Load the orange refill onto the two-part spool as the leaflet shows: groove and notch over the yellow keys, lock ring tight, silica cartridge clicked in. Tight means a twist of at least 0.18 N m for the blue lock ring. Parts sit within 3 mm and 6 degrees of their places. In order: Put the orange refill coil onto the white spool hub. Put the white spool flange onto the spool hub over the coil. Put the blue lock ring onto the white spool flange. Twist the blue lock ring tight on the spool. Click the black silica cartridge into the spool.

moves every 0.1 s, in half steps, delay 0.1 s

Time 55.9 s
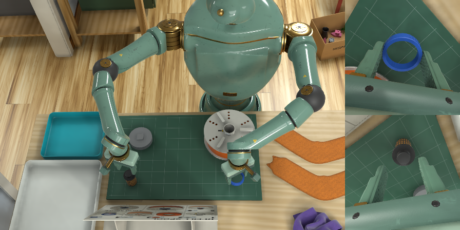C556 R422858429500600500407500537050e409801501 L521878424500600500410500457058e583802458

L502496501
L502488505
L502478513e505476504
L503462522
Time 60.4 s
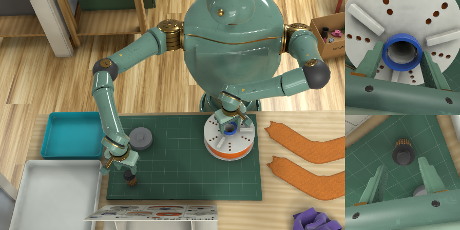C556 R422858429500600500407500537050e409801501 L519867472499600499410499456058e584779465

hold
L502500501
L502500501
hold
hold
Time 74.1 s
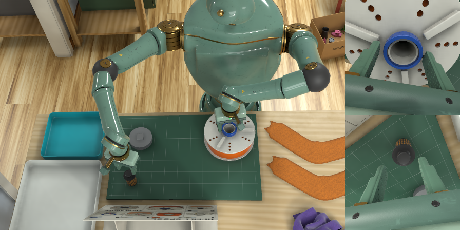C556 R422858429500600500407500537050e409801501 L519868473500600500404500471068e582778465

L500498500501420498500
L500498500498444499500
L501500503498470499500
hold
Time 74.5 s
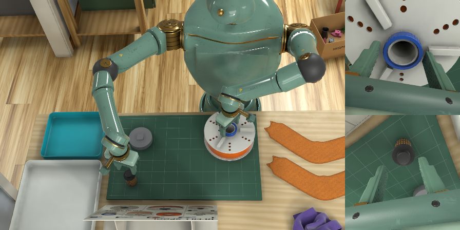C556 R422858429500600500407500537050e409801501 L519868473501600500432500427068e579773469

hold
L500498500
hold
L498498499499500502500
L498496499499500504500
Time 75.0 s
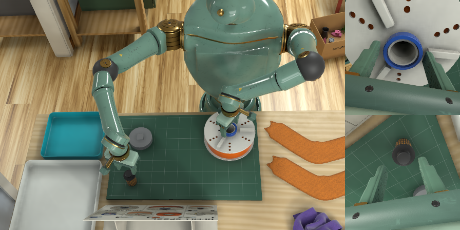C556 R422858429500600500407500537050e409801501 L519868473501600500433501426068e579773469

hold
L500498500
hold
hold
L502500501498500499460
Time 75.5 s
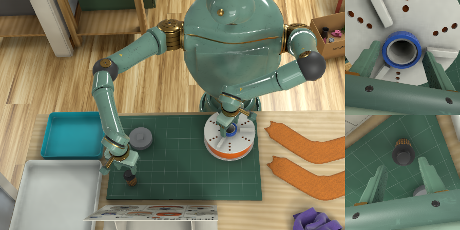C556 R422858429500600500407500537050e409801501 L519867472499600499433499426068e580773469

L501500503498500499460
L501500503500500500460
L500500500500500500490
L500500500500500500490
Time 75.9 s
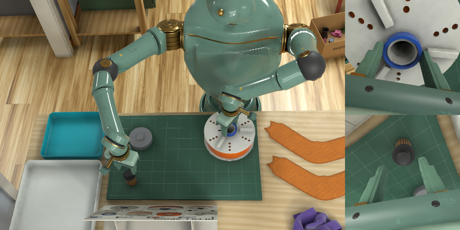C556 R422858429500600500407500537050e409801501 L519868472500600499433499426058e580772469

L500500500500500500490
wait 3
L499500502500516500500
L499498502500532500500
L499498502500538500500
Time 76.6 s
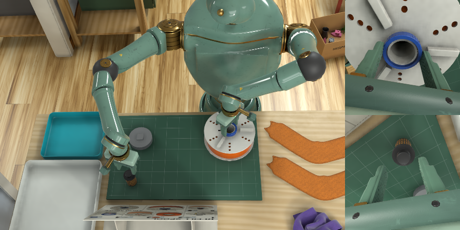C556 R422858429500600500407500537050e409801501 L519868472500600499425499434058e580774468

L499498502500538500500
L499500502500536500500
L499500502500536500500
L499500502500538500500
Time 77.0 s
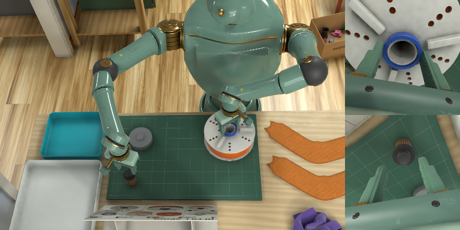C556 R422858429500600500407500537050e409801501 L519868472499600499410499457058e582777466

L499498502500538500500
L499498502500536500500
L497498501500536500500
L499498502500538500500
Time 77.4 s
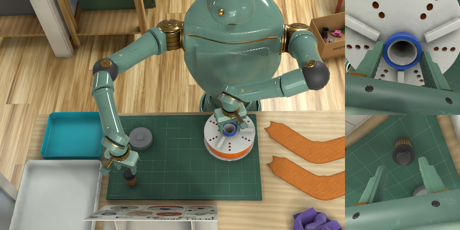C556 R422858429500600500407500537050e409801501 L519868472499600499401499483058e584780464

L499498502499538502500
L499498502500536500500
L499500504500536500500
L499498504499536502500
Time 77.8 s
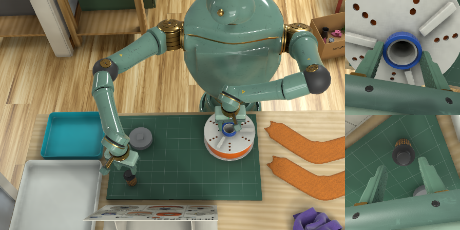C556 R422858429500600500407500537050e409801501 L519868472499600499401499511058e585784463

L501498504500536500500
L501498504500538500500
L501498503502538501500
L501500503502536501500
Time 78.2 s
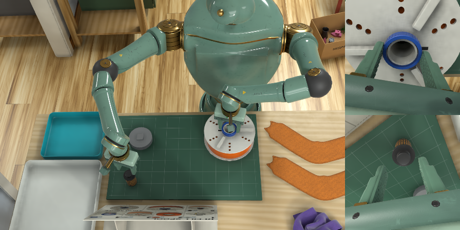C556 R422858429500600500407500537050e409801501 L519868472499600500408499538058e586787461

L501500503500536500500
L499500502499538502500
L499500504499538502500e507526492
L499500504500536500500
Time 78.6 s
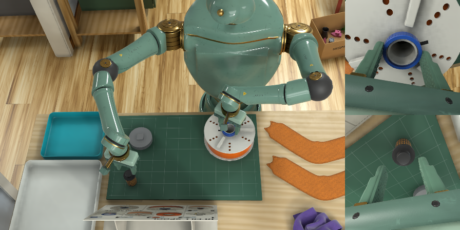C556 R422858429500600500407500537050e409801501 L519868472499600500422499562058e587791460

L499500504502536501500
L499500504502536501500
L499502504502538501500
L499502504502538501500
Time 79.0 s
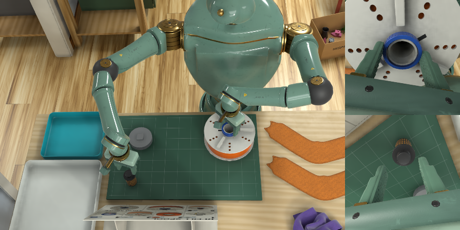C556 R422858429500600500407500537050e409801501 L519868473499600500442499581058e588794459

L499500504502536501500
L499500504501536503500
L499500504501536503500
L499500504502538501500
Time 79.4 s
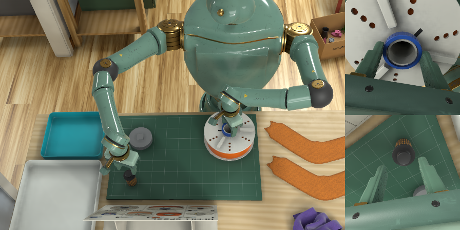C556 R422858429500600500407500537050e409801501 L519868473499600501466499594058e588797458

L499500502502538501500
L499500502502536501500
L501500503502536501500
L501500503502536501500
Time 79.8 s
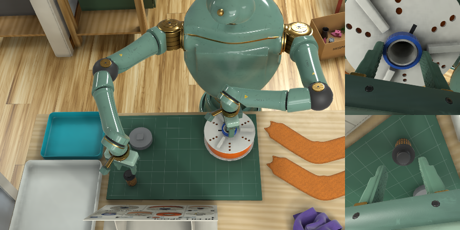C556 R422858429500600500407500537050e409801501 L519868473499600501494499600058e589800458

L501500503502538501500
L501500503502538501500
L499500502502536501500
L499500502502536501500
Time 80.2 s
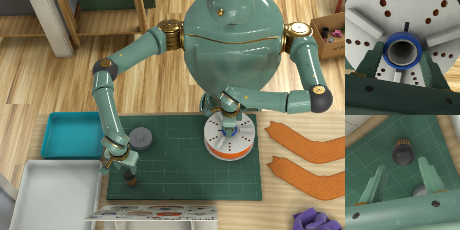C556 R422858429500600500407500537050e409801501 L519868473499600501521499598058e589803457

L501500503502534501500
L501500503502522501500
hold
hold
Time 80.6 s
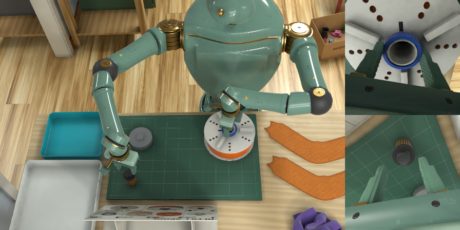C556 R422858429500600500407500537050e409801501 L519868473499600501538499593058e589805457

hold
hold
L502500501500514500500
L502500501500530500500
L501500503500536500500
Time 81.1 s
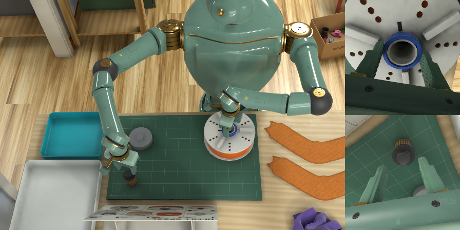C556 R422858429500600500407500537050e409801501 L519868473499600502547499588058e589806457

L499500502500536500500
L499500502500536500500e500522500
L499500502500534500500
L501500503502534501500
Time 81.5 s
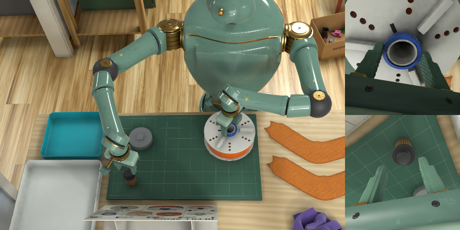C556 R422858429500600500407500537050e409800501 L519868473500600502567499575058e589809457

L501500503500536500500
L501500503500536500500
L501498503500536500500
L501500503500536500500
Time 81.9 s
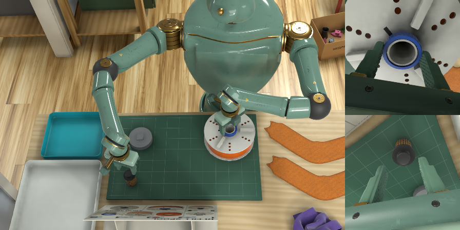C556 R422858429500600500407500537050e409800501 L519868473500600502584499555058e589812457

L501500503500536500500
L501500503500534500500
L501500503500536500500
L501502503500536500500
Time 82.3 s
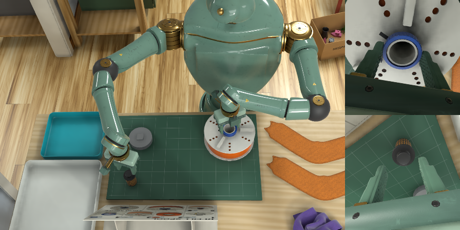C556 R422858429500600500407500537050e409800501 L519868473501600502595499530058e589815457

L499502502500536500500e498522499
L499500502500534500500
L499500502500534500500
L499500502500536500500
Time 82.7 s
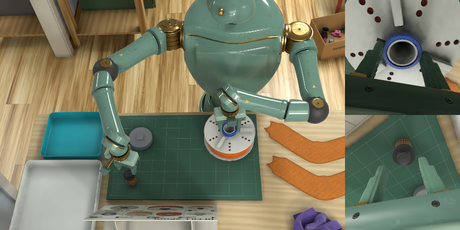C556 R422859429500600500407500537050e409801501 L519868473501600501600499504058e589818457

L501500503500536500500
L501500503500536500500
L501502503500536500500
L501500503500536500500
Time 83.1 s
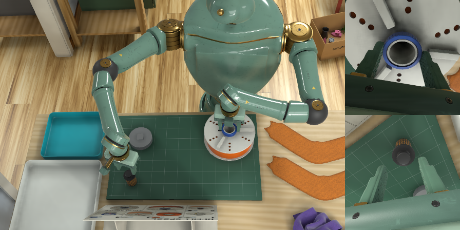C556 R422858429500600500407500537050e409800501 L519868473501600501596499474058e589821457

L501500503500534500500
L501500503500534500500e497522501
L499500502500534500500
L499500502500522500500
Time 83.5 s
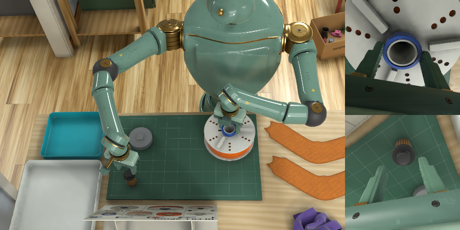C556 R422859429500600500407500537050e409801501 L519868473501600501586499450058e588825457

hold
hold
hold
L499500502500512500500
L499502502500526500500
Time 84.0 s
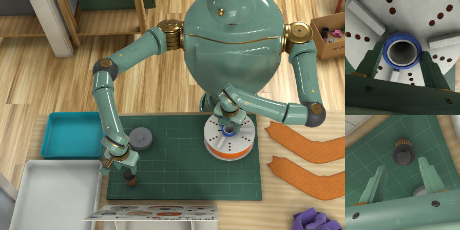C556 R422858429500600500407500537050e409801501 L519868473501600500585499447058e588825457

L499502502500532500500
L501502503500534500500
L499502502500534500500
L499500502500532500500
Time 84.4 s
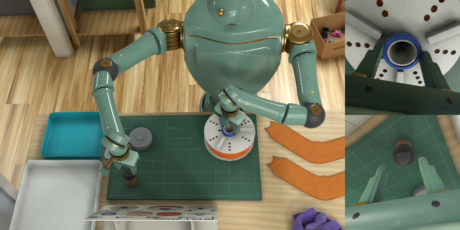C556 R422858429500600500407500537050e409801501 L519868473501600501569500428058e588828458

L500500500500534500500
L499500502500534500500
L499500502500532500500
L499502502500530500500e496520505
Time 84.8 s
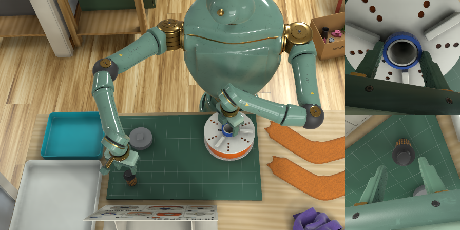C556 R422858429500600500407500537050e409801501 L519868473501600500552500415058e587830458

L499502502499520502500
hold
L499502502500504500500
hold
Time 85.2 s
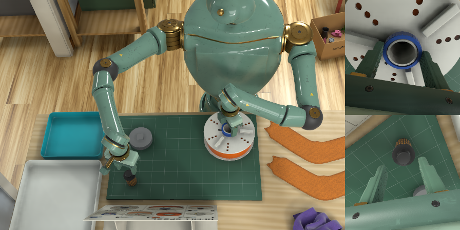C556 R422858429500600500407500537050e409801501 L519868473501600500540500408058e587832459

hold
L499502502500506500500
L499502502500512500500
L499500502500514500500
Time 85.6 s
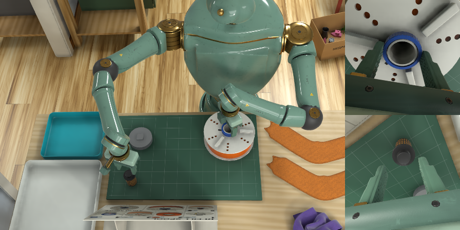C556 R422858429500600500407500537050e409801501 L519868473501600500538500408058e587832459

L499500502500514500500
L499500502500510500500
hold
hold
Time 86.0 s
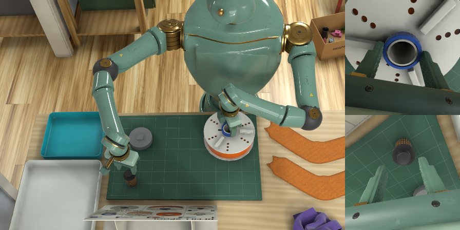C556 R422858429500600500407500537050e409801501 L519868473501600500530500405058e587833459

L499498502
L499496502500500500514
L499496502500500500510
hold
hold
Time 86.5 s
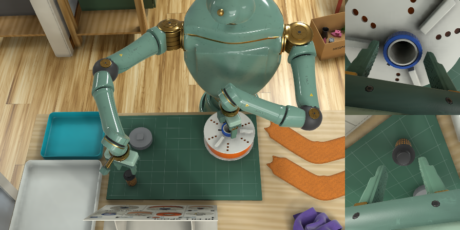C556 R422858429500600500407500537050e409801501 L519868473501600500529500404068e587833459

hold
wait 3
L502498501500492500500
L502496501500484500500
L500498500500474500500
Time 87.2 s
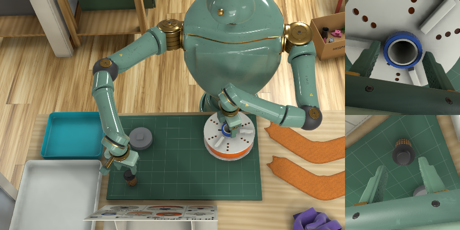C556 R422858429500600500407500537050e409801501 L519868473501600500533500406068e587832459

L500498500500466500500
L500498500500462500500
L500498500500464500500
L502500501500466500500
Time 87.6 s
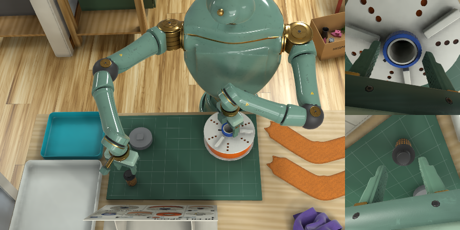C556 R422858429500600500407500537050e409801501 L519867473501600500553500415068e587829458

L502500501500468500500e503494499
L501500503500470500500
L501502503500476500500
L501506503500486500500
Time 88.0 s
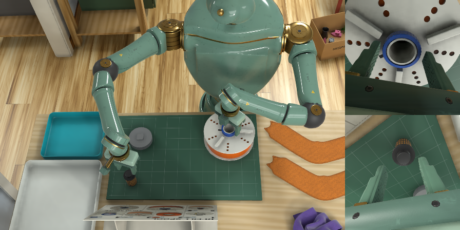C556 R422858429500600500407500537050e409801501 L519867473501600501572500430068e588827458

L499510502500492500500
hold
hold
hold
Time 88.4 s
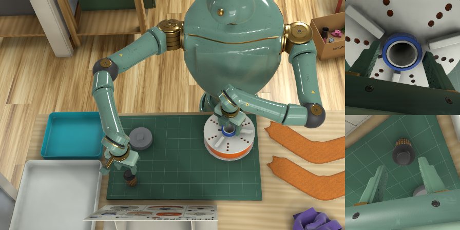C556 R422858429500600500407500537050e409801501 L519869473501600501577500436068e588827458

L502500501500494500500
L502500501500488500500
L502500501500484500500
L500500500500484500500
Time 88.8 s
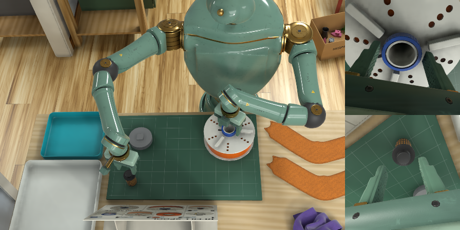C556 R422858429500600500407500537050e409801501 L519869473501600501580500439068e588827458

L498500499500484500500
L497498501500484500500
L501498503500484500500
L501500503500486500500
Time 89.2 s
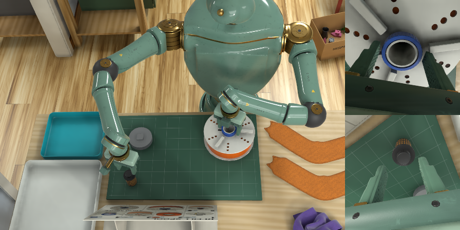C556 R422858429500600500407500537050e409801501 L519869473501600501586500450068e589826457

L502500501500492500500
hold
hold
hold
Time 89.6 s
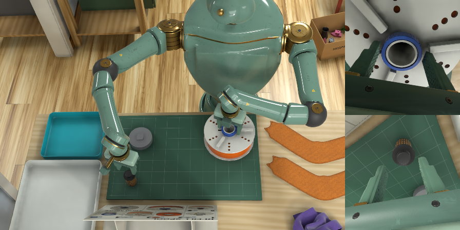C556 R422858429500600500407500537050e409801501 L519869473501600501590500455068e589825457

L501494503500504500500
L501490504500506500500
L499490502
L500492500498498499500
L500494500498482499500
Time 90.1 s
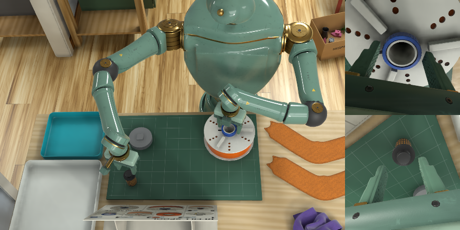C556 R422858429500600500407500537050e409801501 L519868473501600501588500453068e589823457

L499496502500460500500e500488500
L499498502500434500500
L499498502500416500500
L499498502500408500500
